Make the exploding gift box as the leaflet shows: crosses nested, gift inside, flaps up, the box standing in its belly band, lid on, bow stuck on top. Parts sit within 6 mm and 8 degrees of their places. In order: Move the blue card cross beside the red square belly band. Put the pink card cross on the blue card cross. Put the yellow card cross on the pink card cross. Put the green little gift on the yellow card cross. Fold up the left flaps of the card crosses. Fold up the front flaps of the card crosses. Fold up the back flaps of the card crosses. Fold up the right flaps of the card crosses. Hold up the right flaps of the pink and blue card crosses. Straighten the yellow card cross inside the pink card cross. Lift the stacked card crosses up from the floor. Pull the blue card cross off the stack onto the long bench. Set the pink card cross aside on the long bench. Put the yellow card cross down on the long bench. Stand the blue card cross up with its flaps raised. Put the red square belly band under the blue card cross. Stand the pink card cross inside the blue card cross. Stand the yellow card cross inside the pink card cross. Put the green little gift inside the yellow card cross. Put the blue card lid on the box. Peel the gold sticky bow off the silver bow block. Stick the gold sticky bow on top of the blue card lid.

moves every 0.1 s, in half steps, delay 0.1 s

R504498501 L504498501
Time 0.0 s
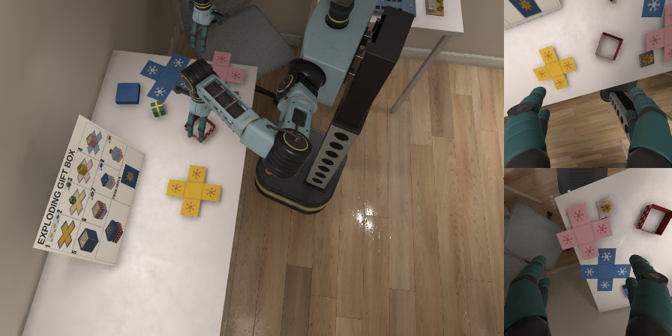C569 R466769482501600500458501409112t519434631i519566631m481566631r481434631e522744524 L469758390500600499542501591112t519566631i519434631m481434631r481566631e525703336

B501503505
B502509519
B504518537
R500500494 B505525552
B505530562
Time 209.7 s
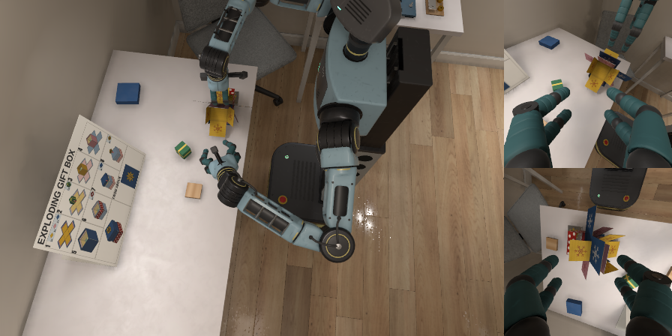C569 R479772426502597525502525403080t519452631i519548631m481548631r481452631e510718482 L478776369477558578592486538050t519533631i519467631m481467631r481533631e560753294

R495516485515516503500 L497512493506528523500
R497514486512514503500 L497510493506524520500
R499510490511510502500 L498506496503518517500
R499506494506508502500 L501504498502514511500
hold
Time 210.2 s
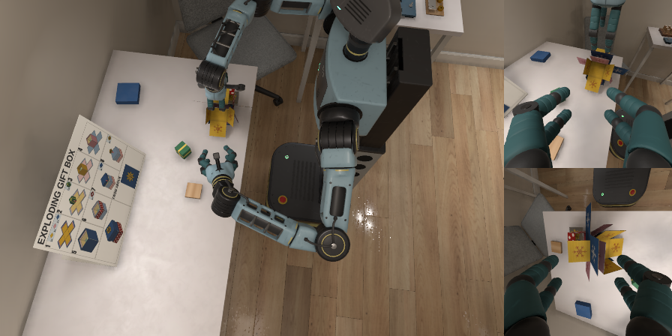C569 R477775423504594534492534406080t519452631i519548631m481548631r481452631e510719473 L477779368483551584598499520050t519533631i519467631m481467631r481533631e558757295

R502502501
hold
hold
hold
hold
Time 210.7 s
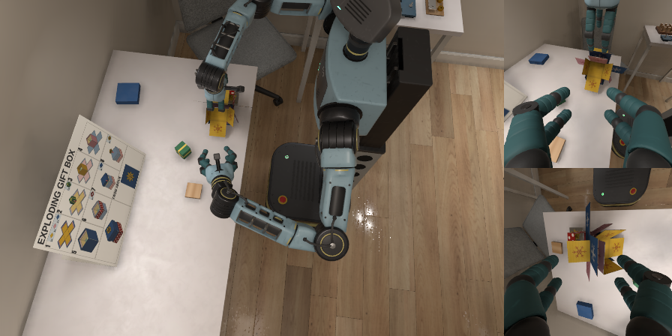C569 R477775422504594534490535407080t519452631i519548631m481548631r481452631e510719472 L477779368484551585598501518050t519533631i519467631m481467631r481533631e557757296

L502498501
R503498502
hold
hold
R502498504
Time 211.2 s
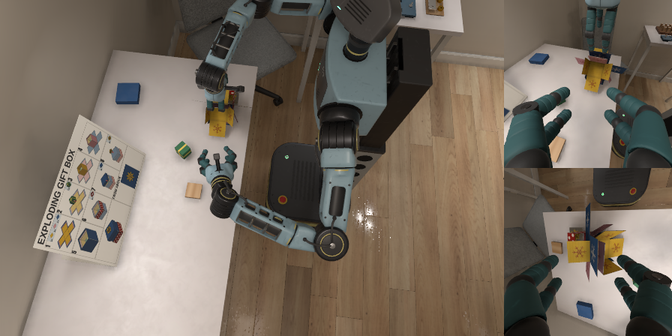C569 R477775422504594534490535407080t519452631i519548631m481548631r481452631e510719472 L477779368484551585598500518050t519533631i519467631m481467631r481533631e557757296

hold
hold
R503498502
hold
hold
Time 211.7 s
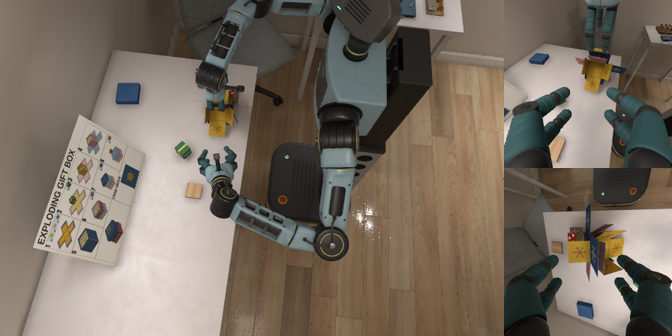C569 R477775423504594534490535407080t519452631i519548631m481548631r481452631e510719472 L477779368484551585598500518050t519533631i519467631m481467631r481533631e557757296

hold
hold
hold
hold
hold
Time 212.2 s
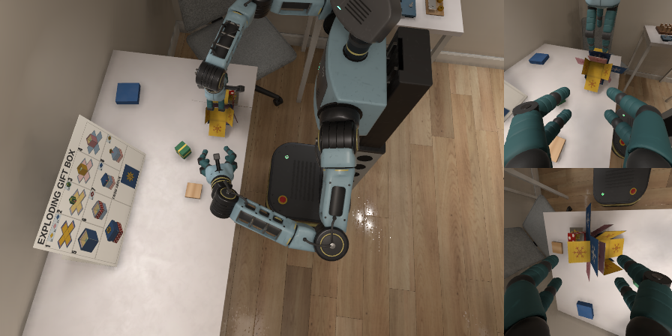C569 R477775423504594534490535407080t519452631i519548631m481548631r481452631e510719472 L477779367484551585598500518050t519533631i519467631m481467631r481533631e557757296

hold
hold
hold
hold
hold
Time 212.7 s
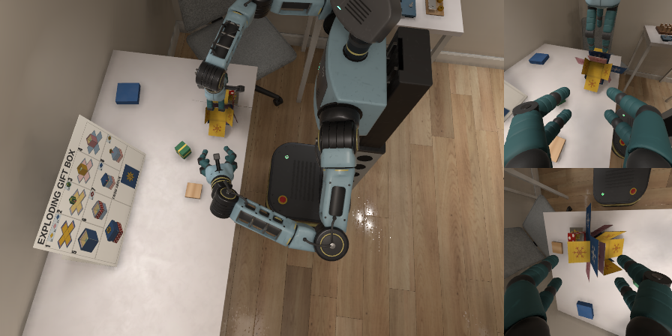C569 R477775423504594534490535407080t519452631i519548631m481548631r481452631e510719472 L477779367484551585598500518050t519533631i519467631m481467631r481533631e557757296

R502508504
R503516507
R501530510
R500540514
R499548516
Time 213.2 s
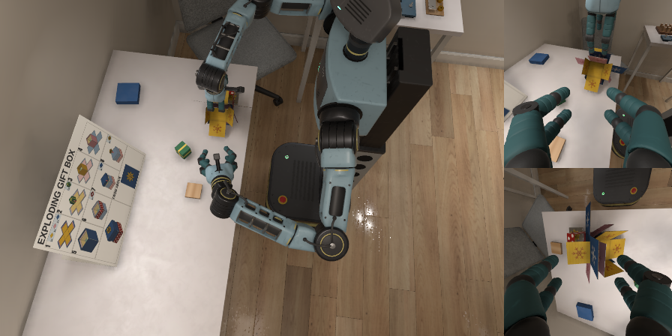C569 R477778423504594534490535407080t519452631i519548631m481548631r481452631e510720473 L477779367484551585598500518050t519533631i519467631m481467631r481533631e557757296

R501550517e498516506
R500550514
R500546514
R501542513
R503538514
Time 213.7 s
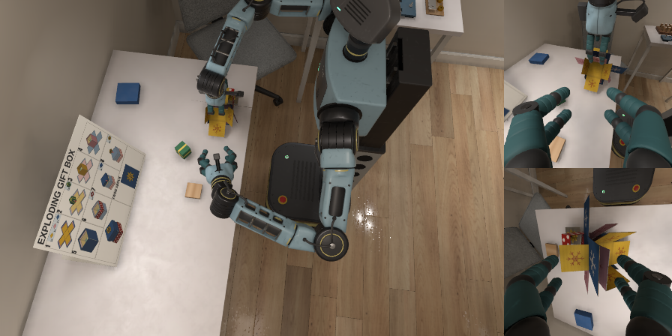C569 R477788426504594534490535407080t519452631i519548631m481548631r481452631e509724474 L477779367484551585598500518050t519533631i519467631m481467631r481533631e557758296

R502530511
R502520508
R501512506
hold
hold
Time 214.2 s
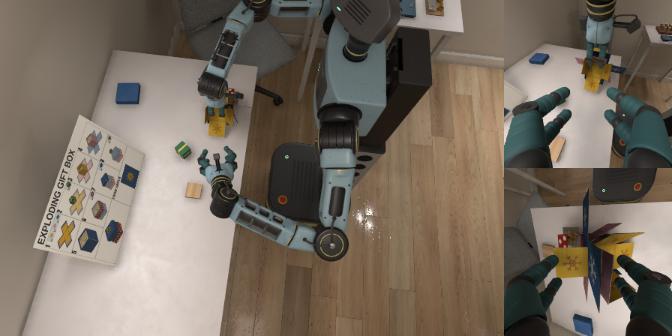C569 R476794428504594534490535407080t519452631i519548631m481548631r481452631e509727475 L477779368484551585598500518050t519533631i519467631m481467631r481533631e557758296

hold
R503498502
hold
Rt500504500i500495500m500495500r500504500
hold
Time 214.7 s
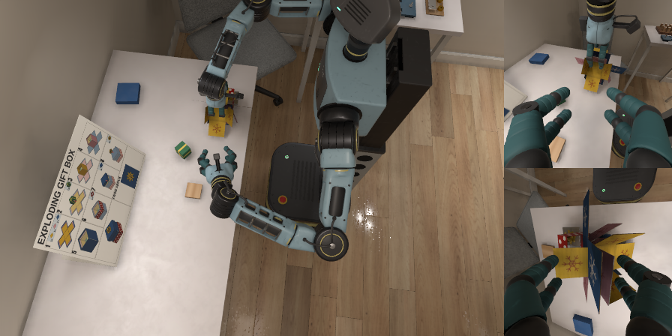C569 R477794428504594534490535407080t519452631i519548631m481548631r481452631e509727476 L477779368484551585598500518050t519533631i519467631m481467631r481533631e557758296

Rt500504500m500495500
Rt500504500i500495500m500495500r500504500
Rt500504500i500495500m500495500r500504500
Rt500504500i500495500m500495500r500504500
Rt500505500i500495500m500495500r500504500
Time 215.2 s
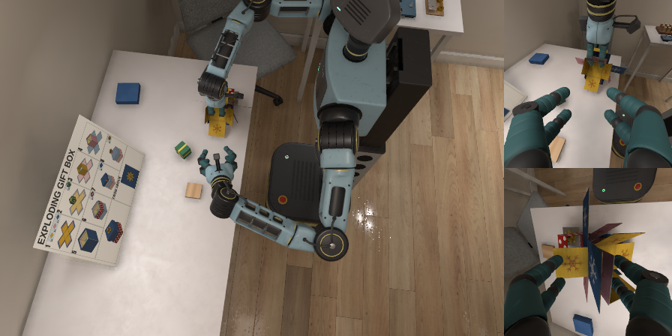C569 R477794428504594534490535407066t519458631i519541631m481541631r481458631e509727476 L477779367484551585598500518050t519533631i519467631m481467631r481533631e557758296

Rt500505500i500495500m500495500r500504500
Rt500505500i500495500m500495500r500504500
Rt500505500i500495500m500495500r500504500
Rt500505500i500495500m500495500r500505500
Rt500505500i500495500m500495500r500505500
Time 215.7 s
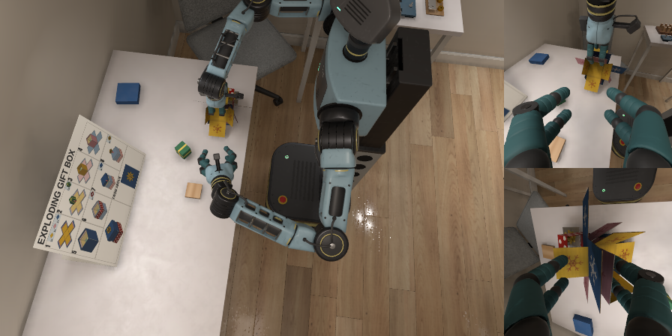C569 R477794428504594534490535407052t519466631i519534631m481534631r481463631e509727476 L477779367484551585598500518050t519533631i519467631m481467631r481533631e557758296

Rt500505500i500495500m500495500r500505500
Rt500505500i500495500m500495500r500505500
Rt500505500i500495500m500495500r500505500
Rt500505500i500495500m500495500r500506500
Rt500506500i500494500m500495500r500506500
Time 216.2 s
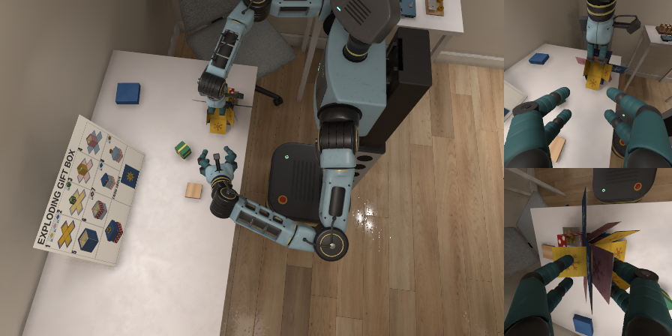C569 R477794428504594534490535407038t519473631i519527631m481527631r481470632e509727476 L477779367484551585598500518050t519533631i519467631m481467631r481533631e557758296

Rt500506500i500499500m500495500r500506500
Rt500506500i500501500m500495500r500506500
Rt500506500m500495500r500506500
Rt500506500m500495500r500506500
Rt500506500m500495500r500506500
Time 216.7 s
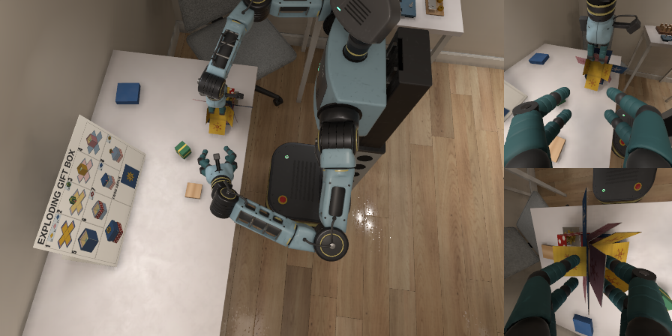C569 R477794428504594534490535407027t519482631i519526631m481520631r481478632e509727476 L477779367484551585598500518050t519533631i519467631m481467631r481533631e557758296

Rt500506500m500495500r500506500
Rt500506500m500495500r500506500
Rt500506500m500495500r500506500
Rt500506500m500501500r500506500
Rt500502499i500497499m500498499r500503499
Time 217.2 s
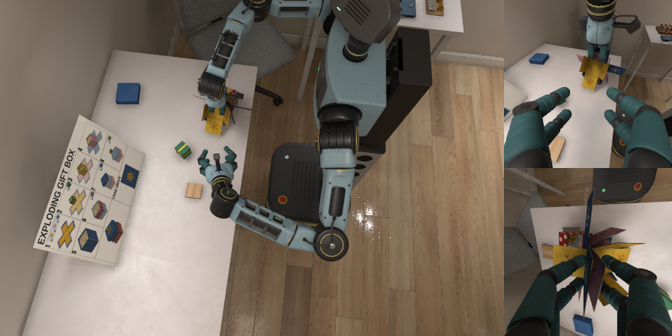C569 R477794428504594534490535407018t519492631i519526631m481514631r481487632e509727476 L477779367484551585598500518050t519533631i519467631m481467631r481533631e557758296

Rt500506497i500489497m500489496r500510496
Rt500510495i500481495m500481493r500516493
Rt500512494i500480493m500478490r500520490
Ri500486495m500484492r500515492
Rt499506497i500490496
